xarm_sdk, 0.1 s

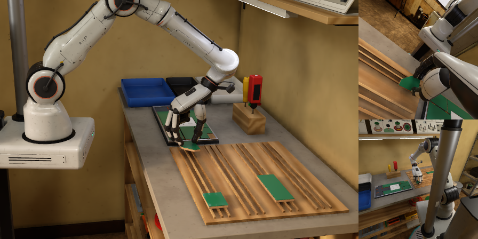R 516 81 63, 0 0 -100, -98 -22 0, 33, tips 19 37 177, 34 88 178, 10 94 178, -14 58 83, -30 58 75. Base. Camera 444 -1567 726, 3 94 -34, 100 -2 3
arm.set_servo_cartesian([516.3, 80.9, 62.8, -179.8, 0.1, -77.5])
arm.set_gripper_position(205)
arm.move_thumb(19.3, 36.7, 176.9)
arm.move_index(33.9, 88.3, 178.0)
arm.move_middle(9.8, 93.6, 178.2)
arm.move_ring(-13.8, 57.8, 82.6)
arm.move_little(-30.4, 57.7, 74.7)
base.move(0.0, 0.0, 0.0)

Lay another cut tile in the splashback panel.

arm.set_servo_cartesian([519.4, 113.4, 81.0, -179.9, 0.1, -65.5])
arm.set_gripper_position(114)
arm.move_thumb(22.8, 57.5, 171.8)
arm.move_index(31.9, 79.5, 175.5)
arm.move_middle(9.0, 83.7, 174.4)
arm.move_ring(-13.8, 58.5, 80.4)
arm.move_little(-30.2, 58.3, 73.2)
